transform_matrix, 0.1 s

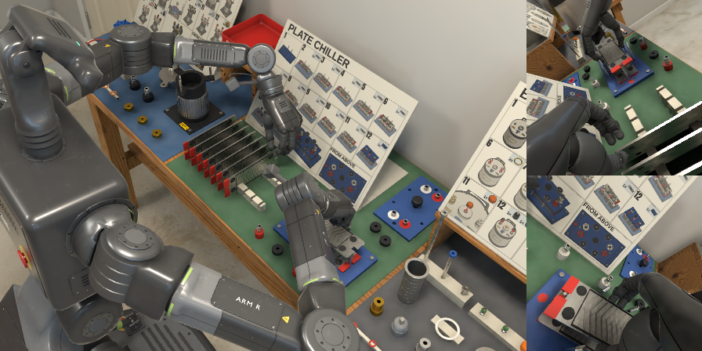R 481 -220 68, 0 -4 -100, 100 5 0, 55, tips 14 12 124, 24 81 125, 6 81 125, -10 42 56, -22 42 51. L 539 35 73, -14 0 -99, -4 100 0, 14, tips 15 -32 125, 23 -61 125, 7 -61 126, -10 -40 66, -21 -39 59. Base. Camera -105 -747 1103, 41 53 -75, 79 -61 0
right matrix: -0.052 0.999 0.002 0.481 0.998 0.052 -0.037 -0.220 -0.037 0.000 -0.999 0.068; gripper: 0.055; thumb: 0.014 0.012 0.124; index: 0.024 0.081 0.125; middle: 0.006 0.081 0.125; ring: -0.010 0.042 0.056; little: -0.022 0.042 0.051
left matrix: -0.989 -0.042 -0.142 0.539 -0.042 0.999 -0.003 0.035 0.142 0.003 -0.990 0.073; gripper: 0.014; thumb: 0.015 -0.032 0.125; index: 0.023 -0.061 0.125; middle: 0.007 -0.061 0.126; ring: -0.010 -0.040 0.066; little: -0.021 -0.039 0.059
base: 0.000 0.000 0.000

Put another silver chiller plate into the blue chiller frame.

right matrix: -0.051 0.999 0.003 0.479 0.998 0.051 -0.036 -0.221 -0.036 0.001 -0.999 0.066; gripper: 0.040; thumb: 0.016 0.023 0.123; index: 0.023 0.077 0.125; middle: 0.006 0.075 0.124; little: -0.021 0.042 0.051
left matrix: -0.989 -0.043 -0.142 0.538 -0.043 0.999 -0.004 0.035 0.142 0.003 -0.990 0.067; thumb: 0.014 -0.033 0.125; middle: 0.007 -0.060 0.125; little: -0.021 -0.039 0.060
